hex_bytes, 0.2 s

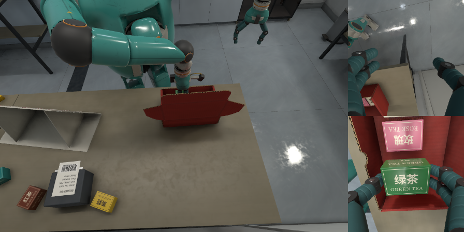R 13 598 456, -1 100 0, 6 0 -100, 63, tips 0 -40 145, 12 40 146, -12 40 147. L 327 519 719, 0 100 0, 98 0 -21, 88, tips 0 53 145, 12 -52 147, -12 -52 147. Base. Camera 1491, -3 86 51, 100 4 0

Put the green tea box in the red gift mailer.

7F57FE8CA8008008009E18008008008008008008008008008008008008008008004D1800800800800800800800800800800800800
